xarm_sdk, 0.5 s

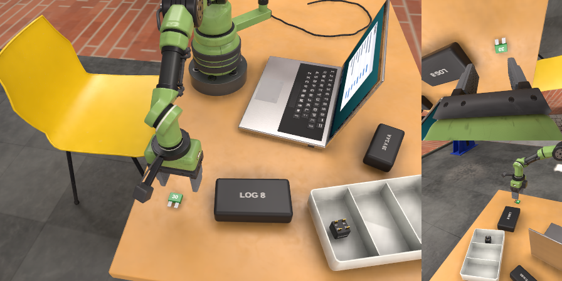R 324 -291 84, 2 0 -100, -72 -69 -1, 58. Camera 679 -388 614, -58 29 -76, 52 85 -8
arm.set_servo_cartesian([324.0, -290.9, 84.1, -179.4, -0.9, -46.0])
arm.set_gripper_position(529)

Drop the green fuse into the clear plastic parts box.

arm.set_servo_cartesian([309.3, -309.0, 48.4, -179.7, -0.4, -46.3])
